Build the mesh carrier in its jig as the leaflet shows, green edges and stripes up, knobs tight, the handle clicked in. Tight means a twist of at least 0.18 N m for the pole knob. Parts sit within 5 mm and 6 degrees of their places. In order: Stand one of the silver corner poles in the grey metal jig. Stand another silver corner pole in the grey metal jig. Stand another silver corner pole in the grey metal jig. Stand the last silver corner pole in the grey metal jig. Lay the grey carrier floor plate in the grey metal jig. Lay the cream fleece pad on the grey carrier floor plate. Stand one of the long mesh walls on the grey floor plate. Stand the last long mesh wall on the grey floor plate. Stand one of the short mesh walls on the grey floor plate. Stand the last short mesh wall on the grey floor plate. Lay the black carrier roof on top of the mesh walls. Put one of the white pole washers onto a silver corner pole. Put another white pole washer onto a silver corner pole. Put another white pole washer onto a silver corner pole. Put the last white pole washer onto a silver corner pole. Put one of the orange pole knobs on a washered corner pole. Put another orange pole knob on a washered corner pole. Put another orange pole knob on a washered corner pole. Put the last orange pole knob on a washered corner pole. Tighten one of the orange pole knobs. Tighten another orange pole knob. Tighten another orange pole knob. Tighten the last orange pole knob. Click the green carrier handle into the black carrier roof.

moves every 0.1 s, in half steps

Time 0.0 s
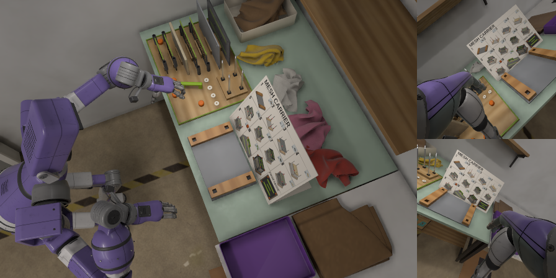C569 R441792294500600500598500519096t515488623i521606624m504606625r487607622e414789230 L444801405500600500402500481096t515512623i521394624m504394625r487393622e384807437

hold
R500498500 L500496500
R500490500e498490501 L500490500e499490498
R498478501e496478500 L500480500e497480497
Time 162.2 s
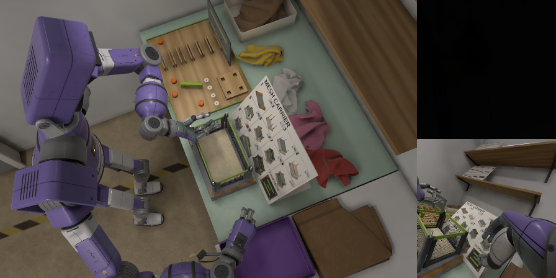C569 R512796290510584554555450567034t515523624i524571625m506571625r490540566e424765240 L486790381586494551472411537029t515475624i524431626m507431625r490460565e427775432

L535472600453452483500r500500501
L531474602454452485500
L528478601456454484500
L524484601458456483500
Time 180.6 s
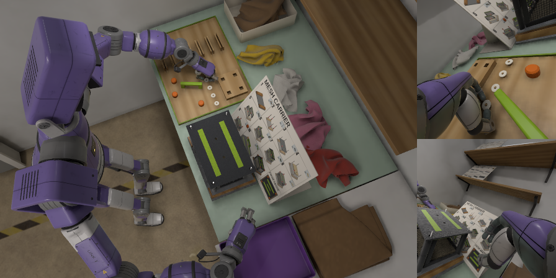C569 R512796290510584554554450567034t515523624i524571625m506571625r490540566e424765240 L479853455500600500403500524010t517471606i517435607m506457574r490460566e391772454

Li501505500
Lt501499500
Li500502500
Lt500500499i500501499m500500499r500500499
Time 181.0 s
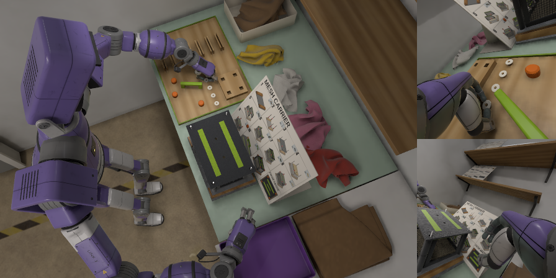C569 R512796290510584554555450567034t515523624i524571625m506571625r490540566e424765240 L479853455500600500403500524008t518470606i518438608m506457574r490460566e391772454

Lt500498498i500502498m500500497r500500497
hold
Lt500496499i500504499m500500497r500500497
L500494500m500500497r500500497
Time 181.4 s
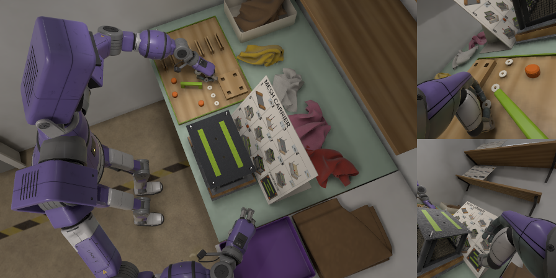C569 R512796290510584554555450567034t515523624i524571625m506571625r490540566e424765240 L479853455500600500403500524007t517469606i518438607m506457571r490460563e391772454

L499486498m500500497r500500497
L500470496i501504499m500500497r500500497
L501454493m500500497r500500497
L509442475498498501500
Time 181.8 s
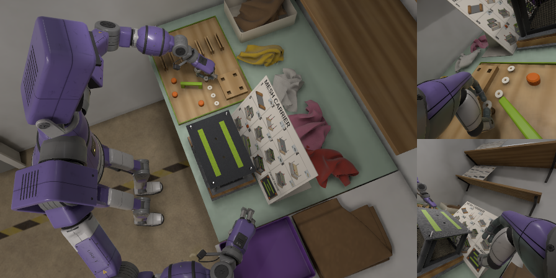C569 R512796290510584554554450567034t515523624i524571625m506571625r490540566e424765240 L480845453500600500403500524007t517469606i518438608m506457567r490460559e389769456

L519440448494494501500m500500497r500499498
L528438429492494501500
L530436424490494502500
L532436423490494502500m500499499r500498499
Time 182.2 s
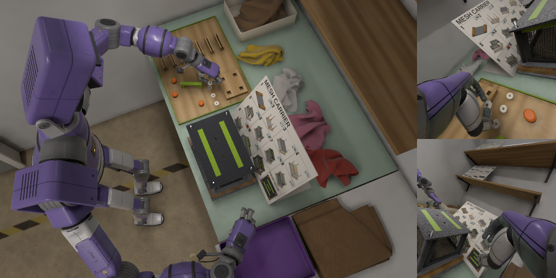C569 R512796290510584554555450567034t515523624i524571625m506571625r490540566e424765240 L486831438499600494402501519007t517469606i518438608m506457565r490459558e390767457

L531438426490494502500
L529438422489492500500
L528440425489492500500
L531440421490494502500
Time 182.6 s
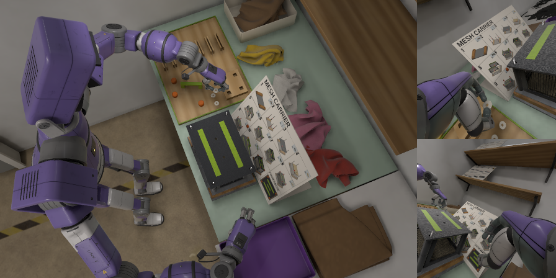C569 R512796290510584554554450567034t515523624i524571625m506571625r490540566e424765240 L492817421499599486401501514007t517469606i518438608m506456564r490457557e396770454

L532440418490494502500
L533446416491494499500
L534456411491494499500
L535470409492494501500
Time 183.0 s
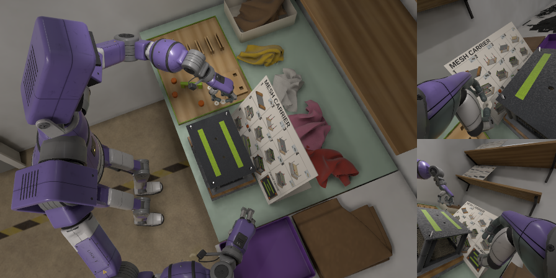C569 R512796290510584554555450567034t515523624i524571625m506571625r490540566e424765240 L499807402500598479400501509007t517469606i518438608m506456564r490457557e408774447

L537484408494496501500
L538494401494496501500
L537500399494494501500
L536500402494494501500
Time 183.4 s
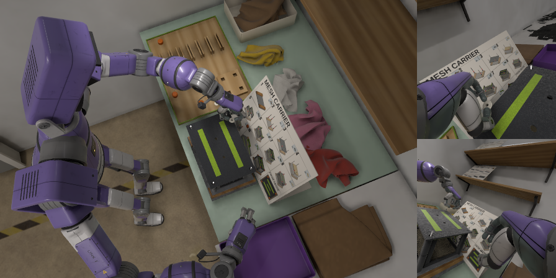C569 R512796290510584554555450567034t515523624i524571625m506571625r490540566e424765240 L507805380499597475400501505007t517469606i518438608m506456564r490457557e420779433

L535500400494496501500
L536500397493496499500
L535500400493496499500
L535498400494496501500
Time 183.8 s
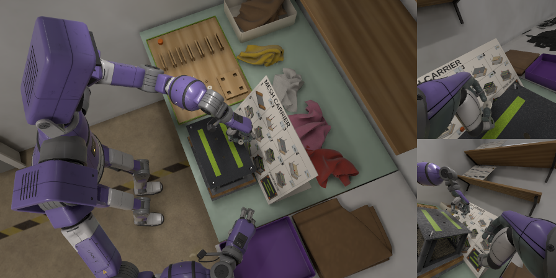C569 R512796290510584554555450567034t515523624i524571625m506571625r490540566e424765240 L515805358500595470400500502007t517469606i518438608m506456564r490457557e430781416

L535500400494494501500
L531504410496494500500
L523506433497496499500
L514512457497498499500
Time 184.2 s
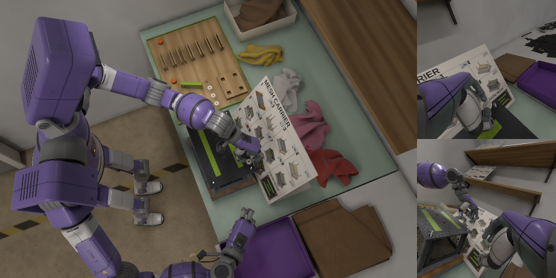C569 R512796290510584554555450567034t515523624i524571625m506571625r490540566e424765240 L522806340500594467400500499007t517469606i518438608m506456564r490457557e437779400

L509518476
L505518491
hold
L499502498499500498500
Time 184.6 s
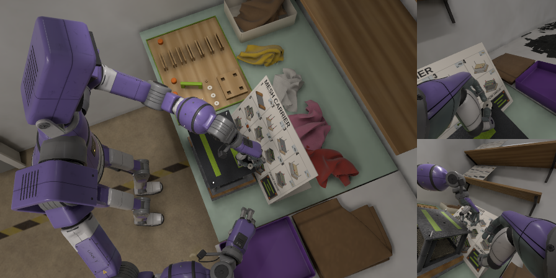C569 R512796290510584554555450567034t515523624i524571625m506571625r490540566e424765240 L522809338500594466400500499007t517469606i518438608m506456564r490457557e438779397

L500500500
hold
L503504501498498501500
L507510501
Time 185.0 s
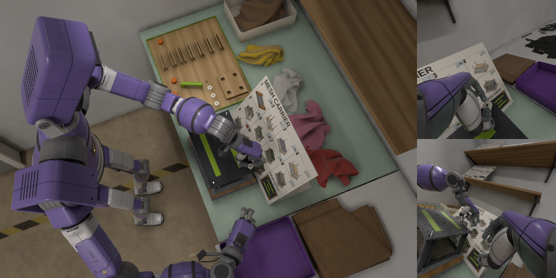C569 R512796290510584554555450567034t515523624i524571625m506571625r490540566e424765240 L523810338501594465400500498007t517469606i518438608m506456564r490457557e437779397

L506512499498500501500
L505506496
L504502494
L501502493
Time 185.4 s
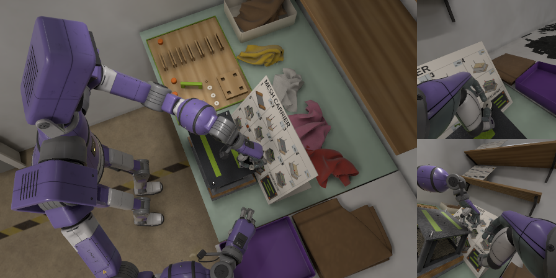C569 R512796290510584554554450567034t515523624i524571625m506571625r490540566e424765240 L524811337501594465400500498007t517469606i518438608m506456564r490457557e438779396

L501504493509500501500
L500504496522500501500
L500504496533500501500
L501506497538500501500e523474477
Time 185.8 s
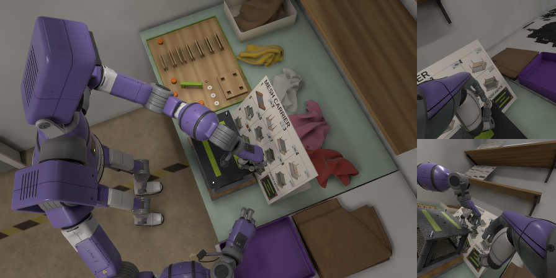C569 R512796290510584554555450567034t515523624i524571625m506571625r490540566e424765240 L524812337500598482400499498007t517469606i518438608m506456564r490457557e440776393

L499508498533500501500
L500510500526498500500e517480484
L500508500517500499500e511484491
hold
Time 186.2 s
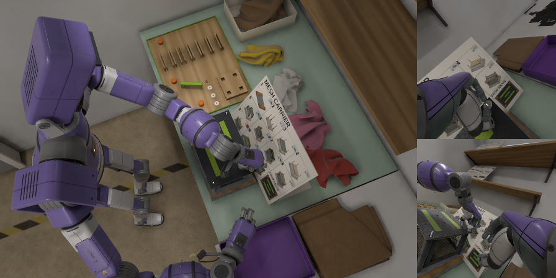C569 R512796290510584554554450567034t515523624i524571625m506571625r490540566e424765240 L524814338500600499400500498007t517469606i518438608m506456564r490457557e444772389

L498500501501500502500
hold
L500500500
Lt500499500i500502499
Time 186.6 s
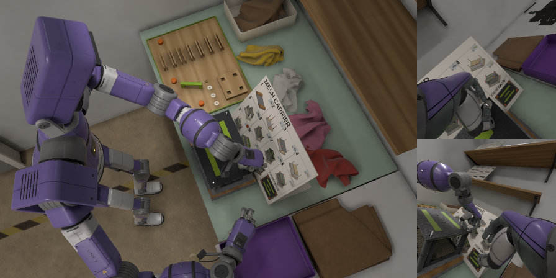C569 R512796290510584554555450567034t515523624i524571625m506571625r490540566e424765240 L524814338499600499400499497007t517469606i518438608m506456564r490457557e444772389

L500498500t499500500i500501500e505496507
Lt500501500i500499500e506494508
Lt500502500i500498500
L500496500t500503500i500497500
